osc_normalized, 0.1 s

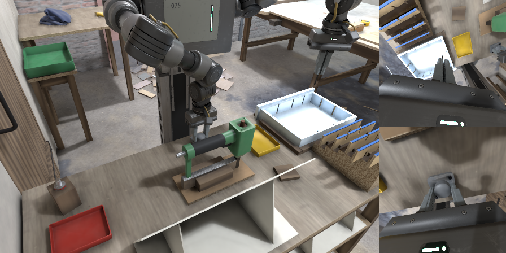R 372 -42 38, 0 0 -100, 17 -99 0, 37. L 500 305 327, 0 0 -100, -42 -91 0, 3. Base. Camera 1093 -322 687, -75 25 -61, 31 95 1

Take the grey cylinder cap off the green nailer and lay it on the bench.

[0.000, 0.000, -0.009, 0.000, 0.000, 0.000, 0.99, 0.000, 0.000, 0.000, 0.000, 0.000, 0.000, 1.00, 0.000, 0.000, 0.000]
